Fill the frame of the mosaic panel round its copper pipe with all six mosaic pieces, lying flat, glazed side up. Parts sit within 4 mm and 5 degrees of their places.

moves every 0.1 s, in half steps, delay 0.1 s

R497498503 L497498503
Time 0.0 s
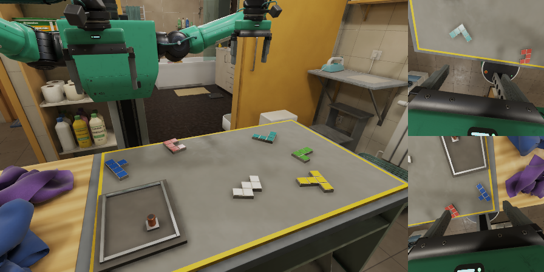C529 R444537373500600500405500468110e351485363 L540532441500600500405500468110e559496531

hold
L500500503
R497498500 L504502504
L510502504499502501500e501512504
L514504506e503518506
L515508507497502503500e506524506
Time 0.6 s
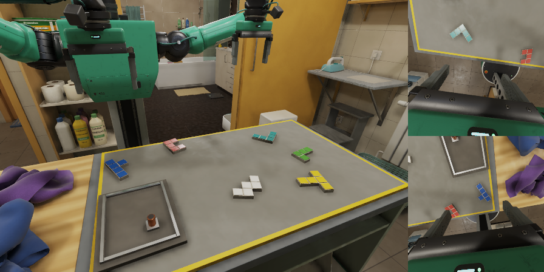C529 R444537373500600500405500468110e351485363 L542533442499600500405499468110e559498531

L517512506497504503500e506530506
L520514506499506501500e507536502
L520516503499508501500e510542499
L518516499497508503500e511542495
L518520496499510501500e513546488
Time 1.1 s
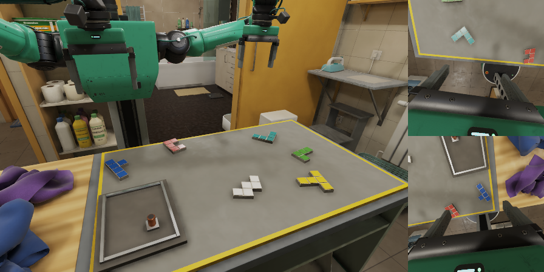C529 R444537373500600500405500468110e351485363 L547536443496600497404496473110e561506533

L516520493499512501500e513548482
L513520488499514501500e515550475
L510518482499516499500e516546471
L506516480501516499500
L505512479501516499500
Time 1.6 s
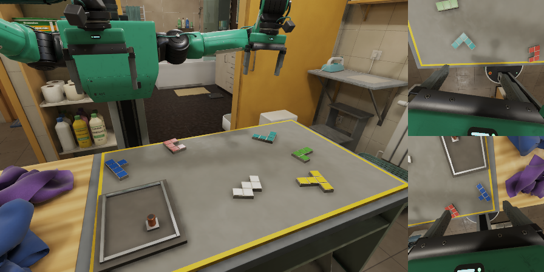C529 R444537373500600500405500468110e351485363 L553543439495600497401494486110e564520527

L503510477500516497500e511526465
Re501498499 L501508477502516496500e509518466
L499506479502514496500e511514465
Re503502500 L501500477500514494500e509512463
L500500480502512496500e508508468
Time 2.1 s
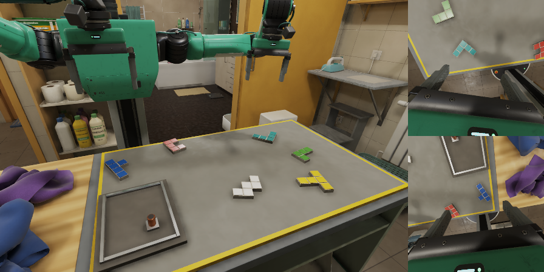C529 R444537373500600500405500468110e351485363 L554546432497600499400497501110e567524518

L499498484502510496500e508506473
R497498503e503500500 L497498489502508496500e505502479
Re503506500 L497498494500506497500
hold
L497498500
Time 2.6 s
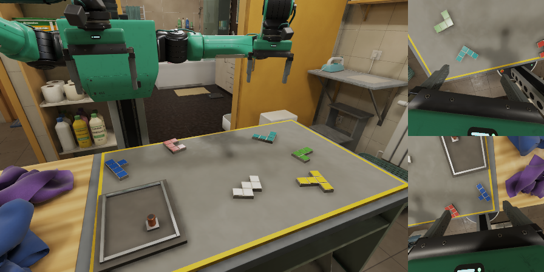C529 R444537373500600500405500468110e351485363 L554546429499600500400500508110e568525514

hold
hold
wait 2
L497496503
L494494503
hold
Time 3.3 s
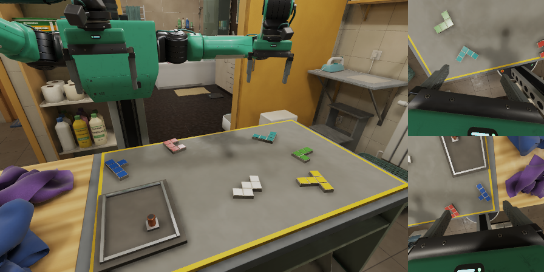C529 R444537373500600500405500468110e351485363 L554545429500600500400500508110e568525514

hold
R497500503500500500460 L497498503501500499460
R498502504500500500460 L499500501501502499460
R501506507500498500460 L502506496500504500466
R509522519500496500462 L513518488500512500500
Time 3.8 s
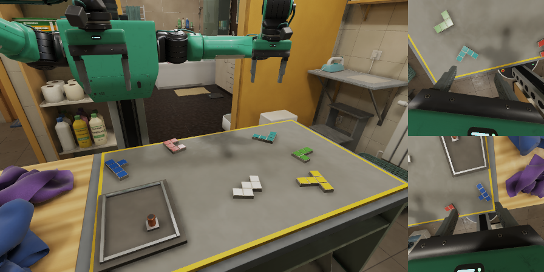C529 R444538373500600500405500467067e351485363 L554546428500600500400500509070e568525514

R520540536499494499500 L525534479500522500500
R531562553499490499500 L536552465500534500500
R538580566500486500500 L546564456499542499500e505512473
R545590573500484500500 L551576449499548499500
R548594579501484499500e582538499 L552580447499550499500
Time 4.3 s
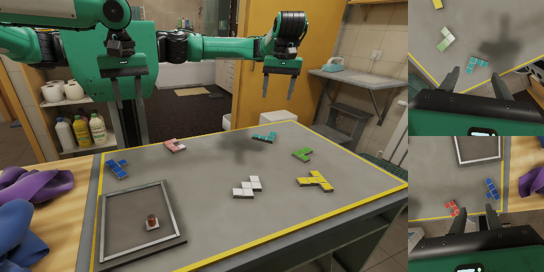C529 R452554386500600500409500459040e361490361 L564559420500600500407500537068e568527510

R549598583501484499500 L554584446499552499500
R546600583501484499500 L556582449499552499500
R541600577499484499500 L553584452499550499500
R535594569499486499500 L549582453499546499500
R530578557501488499500 L538568461499536499500
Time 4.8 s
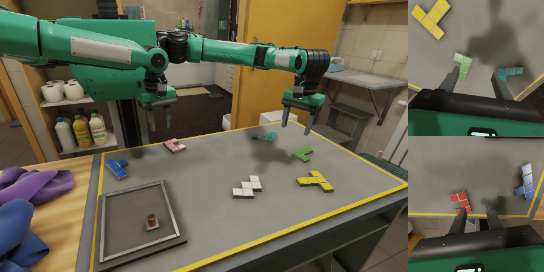C529 R465581407500600500416500445040e384503363 L579583405499600501435499576068e569534499

R522562543501490499500 L526554472499526499500
R512540527 L513534485499516499500
R505522514 L504518496499508499500
L500506500
hold
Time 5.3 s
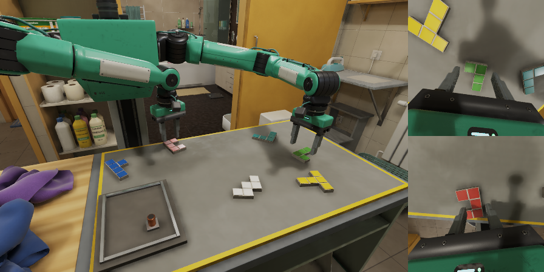C529 R470594416500600500419500441040e396512366 L585595400499600500450500586068e568539492

hold
hold
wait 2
R494498503
hold
hold
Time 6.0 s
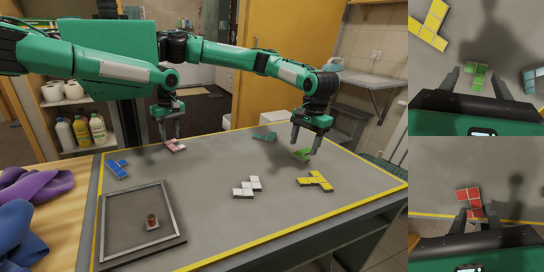C529 R470594416500600500419500441040e396512366 L585595400500600500450500586068e568539492

hold
R498508504500498500500
R497518506e510506504
R497524506
R497526506
R496524504
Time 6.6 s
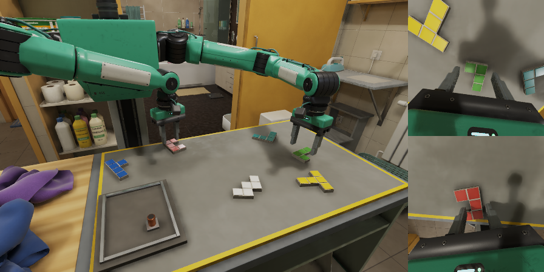C529 R470598416500600500420500440040e397514366 L585594400500600500449500586068e568539492

R497518503 L497498500
R499514501
R497510500
R497504500
hold
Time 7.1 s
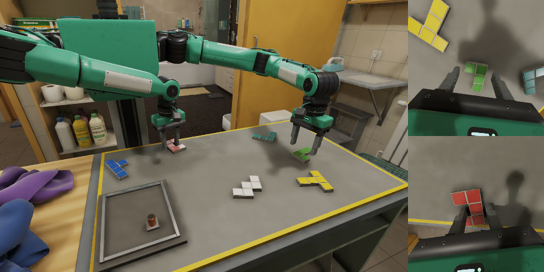C529 R470603416500600500420500440040e398517367 L585595400500600500449500586068e568539492

hold
R496498501499500499460
hold
R499498501500500500500
R499498501
R497492503
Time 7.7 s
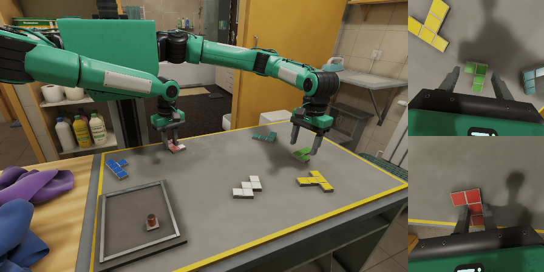C529 R470603416500600500420500440026e398516367 L585595400500600500449500586068e568539492

R496482501
R496468498
R494454497
R496446484
R492448463500504500500
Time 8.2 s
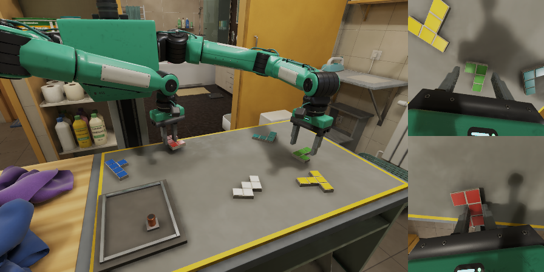C529 R469597416501600500420501440026e396513366 L585595400500600500449500586068e568539492

R490460435500508500500
R485478406500508500500
R480490384500510500500
R476494371500512500500
R478494367500512500500
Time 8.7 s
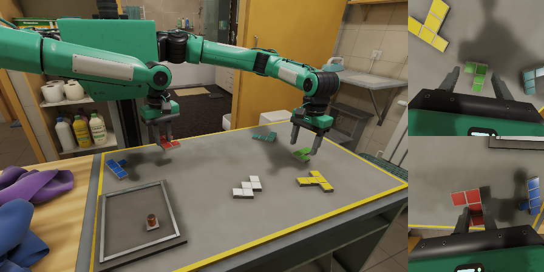C529 R466588392500600501415501447026e379510360 L585595400500600500449500586068e568539492

R482494362497512500500e456504489
R482494362497512500500e468504492 Le500500494
R479494365499512499500e470510492
R476496371499512499500
R474502381499512499500
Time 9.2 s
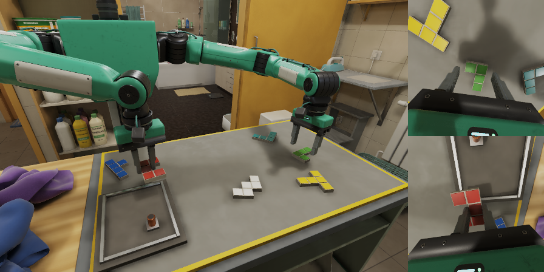C529 R461588354500600501410501457026e369512357 L585595400500600500449500586068e568539492

R480504398499510501500
R485508420499508501500
R490508449
R492504474499502499500
R493502493
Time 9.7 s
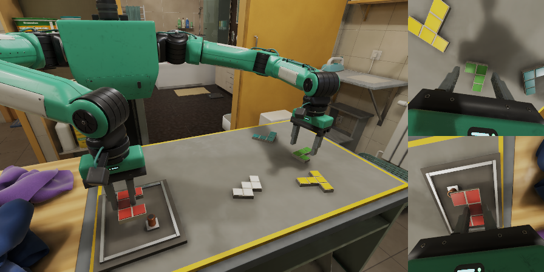C529 R457590332500600500407500463026e368516357 L585595400500600500449500586068e568539492

hold
hold
hold
hold
R497506503
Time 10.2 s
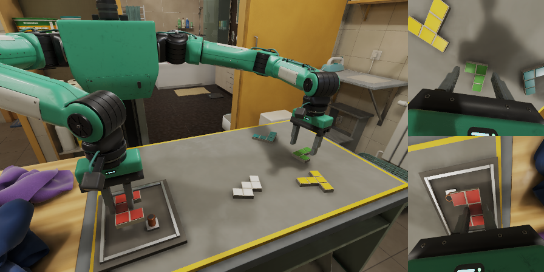C529 R456590331500600500407500463026e368516357 L585595400500600500449500586068e568539492

R496514504
R494522503
R493526501
R496526501
R497518503
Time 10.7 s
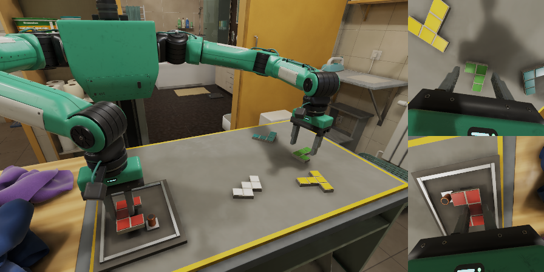C529 R456597331500600500407500463026e368520356 L585595400500600500449500586068e568539492

R497508503
hold
hold
R497500500 L500504506501502499500
R499502501 L501514507
R498504504 L501522507
